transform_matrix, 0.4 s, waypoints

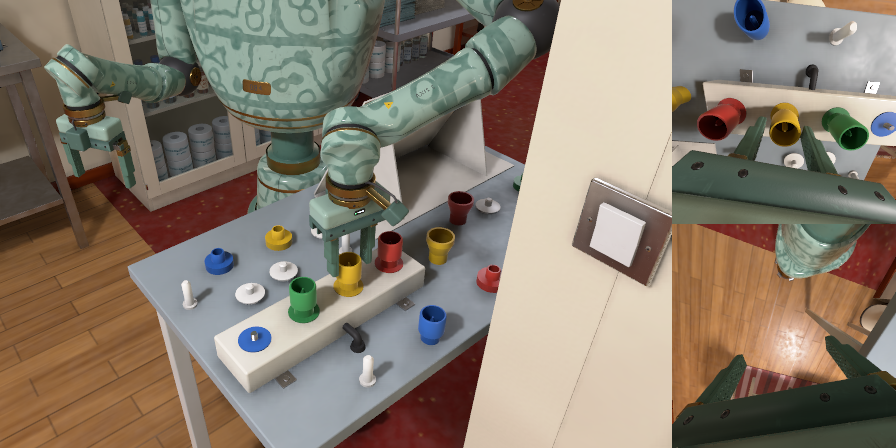R 332 -250 83, 0 0 -100, 0 100 0, 110. L 427 289 98, 0 0 -100, 78 -62 0, 49. Base. Camera 1072 511 675, -75 -28 -60, -35 94 -1
right matrix: -1.000 0.000 -0.001 0.332 0.000 1.000 0.000 -0.250 0.001 0.000 -1.000 0.083; gripper: 0.110
left matrix: 0.620 0.785 0.003 0.427 0.785 -0.620 0.000 0.289 0.002 0.003 -1.000 0.098; gripper: 0.049
base: 0.000 0.000 0.000

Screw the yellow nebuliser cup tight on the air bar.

right matrix: -1.000 0.000 0.000 0.332 0.000 1.000 0.000 -0.250 0.000 0.000 -1.000 0.084
left matrix: -0.210 0.978 0.003 0.427 0.978 0.210 0.002 0.288 0.002 0.004 -1.000 0.098
